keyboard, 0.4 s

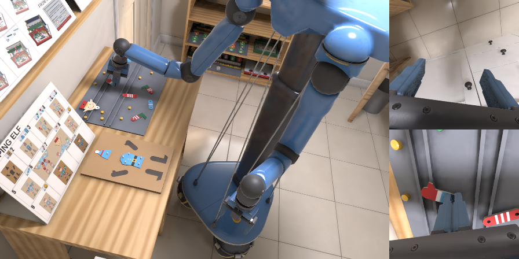R -241 1082 1242, -16 99 3, 99 17 -2, 5. L 291 1068 549, -2 100 -2, 77 0 -63, 94. Base. Camera 1120, 10 74 67, 99 -13 0

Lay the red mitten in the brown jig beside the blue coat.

R> r15 x5
